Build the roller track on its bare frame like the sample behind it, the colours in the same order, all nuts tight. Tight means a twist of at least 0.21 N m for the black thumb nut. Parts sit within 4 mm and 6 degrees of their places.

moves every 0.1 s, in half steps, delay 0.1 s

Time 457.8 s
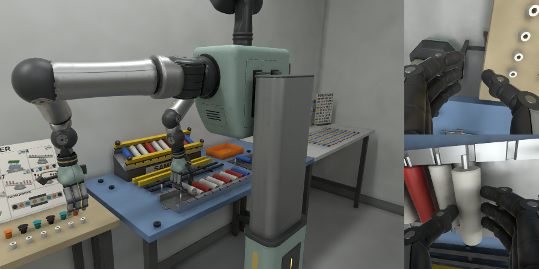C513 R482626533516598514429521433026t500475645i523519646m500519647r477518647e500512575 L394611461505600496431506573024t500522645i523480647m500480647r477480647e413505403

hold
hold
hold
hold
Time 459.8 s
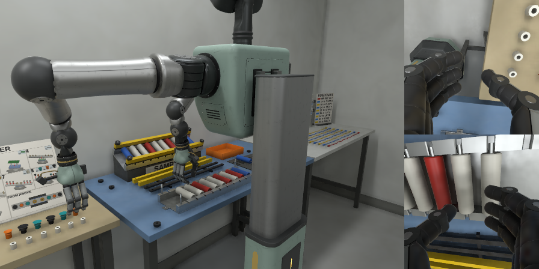C513 R489614545514598514429519432035t500471645i523525646m500524647r477524647e509502587 L394611461505600496431506573024t500522645i523480647m500480647r477480647e413505404

R576490608498502502500i500500501e596472584
R576496606498502502500e601474574
R578496606498502502500e614478570
R576498604498500502500e624488563
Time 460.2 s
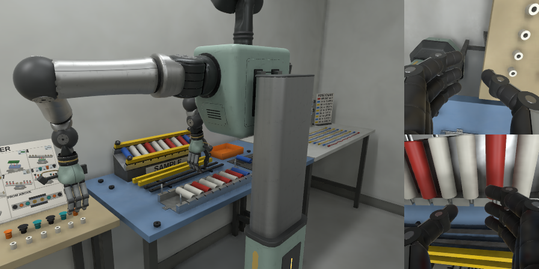C513 R502613566512599512428517433034t500473645i523525647m500524647r477524647e525498601 L394611461505600496431506573024t500522645i523480647m500480647r477480647e413505403

R574500605496500502500e641508557
R576500606498502502500e646514544
R578500608498502502500e650516530
R576498608498502502500e642514515
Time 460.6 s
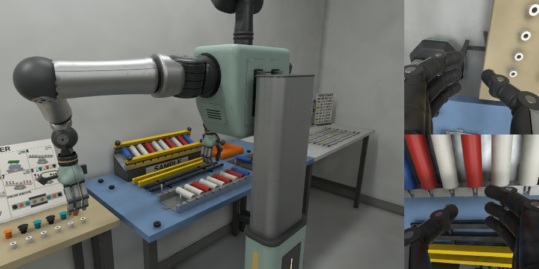C513 R520613592510599509427514433033t500473645i523525647m500524647r477524647e564498615 L394611461505600496431506573024t500522645i523480647m500480647r477480647e413505403

R576498606498502502500e635518501
R576498606
R574498607498500502500
R572498607498502504500e593516482
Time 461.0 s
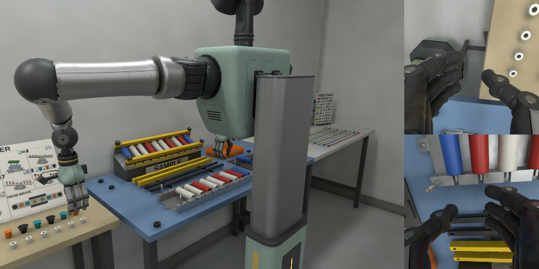C513 R535612615509599507426511434033t500473645i523525647m500524647r477524647e590501614 L394610461505600496431506573024t500522645i523480647m500480647r477480647e414506403

R574498605
R578500604498500502500
R574500607498500502500
R570504609498502504500
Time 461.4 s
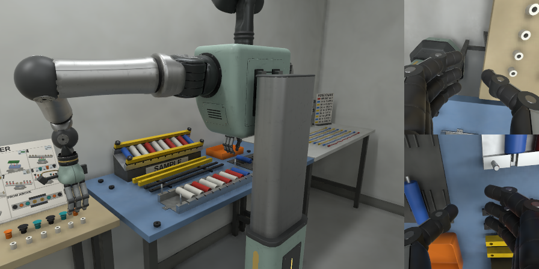C513 R551612639507600505425508434033t500473645i523525647m500524647r477524647e604503610 L395611461505600496431506573024t500522645i523480647m500480647r477480647e413505403

R570532607
R571558599500502502500
R557560576
R538544552500500502500
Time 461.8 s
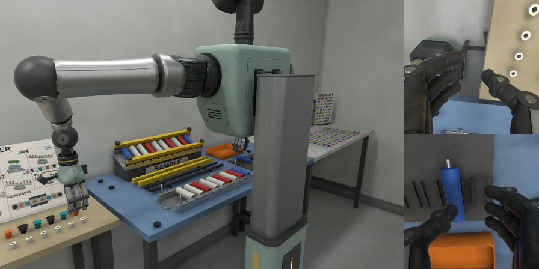C513 R564622660505600503424506435033t500473645i523525647m500524647r477524647e602508611 L395611461505600496431506573024t500522645i523480647m500480647r477480647e413505403

R519522524
R507504505
hold
hold
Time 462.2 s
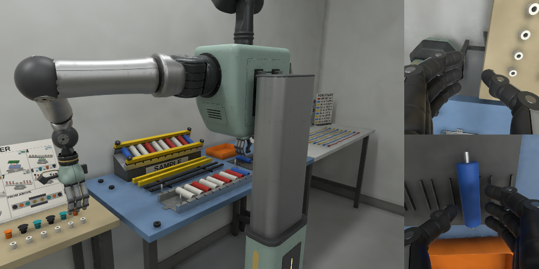C513 R567625663504600503424505435033t500473645i523525647m500524647r477524647e600510612 L395610461505600496431506573024t500522645i523480647m500480647r477480647e413505403

hold
hold
R498500498
hold
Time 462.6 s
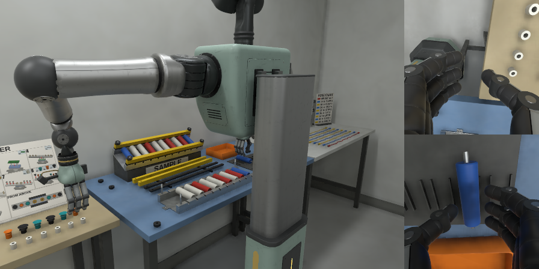C513 R566625663504600504424505435033t500473645i523525647m500524647r477524647e600510612 L394611461505600496431506573024t500522645i523480647m500480647r477480647e413505403

hold
hold
R504506498
R506516499
R506532501
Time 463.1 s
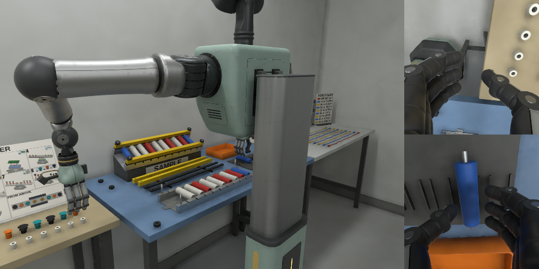C513 R567626663504600504424505435033t500473645i523525647m500524647r477524647e600511612 L395611461505600496431506573024t500522645i523480647m500480647r477480647e413505403

R504540502
R504534500
R504524498t500501500i500497500m500498500r500498500
R504512498t500504500i500494500m500495500r500494500
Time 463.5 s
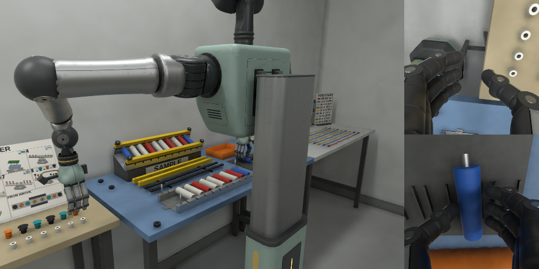C513 R567633664504600503424505435033t500473645i523525647m500524647r477524647e597514612 L394611461505600496431506573024t500522645i523480647m500480647r477480647e413505403

hold
Rt500499500i500494500m500495500r500494500
Rt500502499i500498499m500499499r500498499
Rt500508498i500496499m500497499r500497499
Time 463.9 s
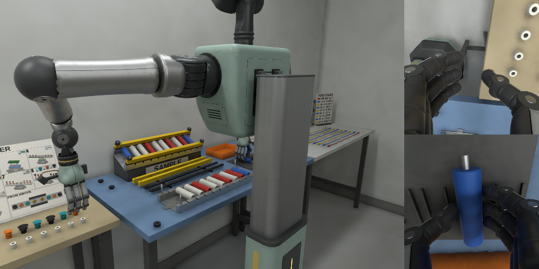C513 R567635664504600504424505435029t500474645i523520647m500521647r477520647e596515612 L395611461505600496431506573024t500522645i523480647m500480647r477480647e413505403

Rt500513496i500495498m500496498r500495498
Rt500514496i500494498m500495499r500494498
R502494498t500514496i500493498m500494499r500493498
R500472496t500513496m500494498
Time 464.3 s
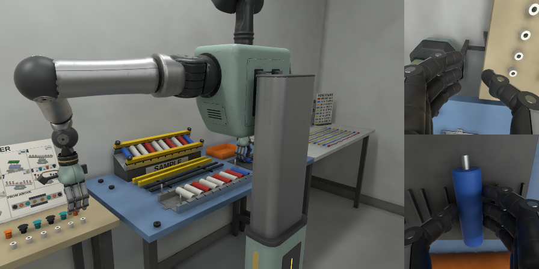C513 R568635664504600504424505435027t500476645i523520647m500521646r477520647e597515612 L394611461505600496431506573024t500522645i523480647m500480647r477480647e413505403

R495446490
R483422476
R473412457
R459420438502498498500
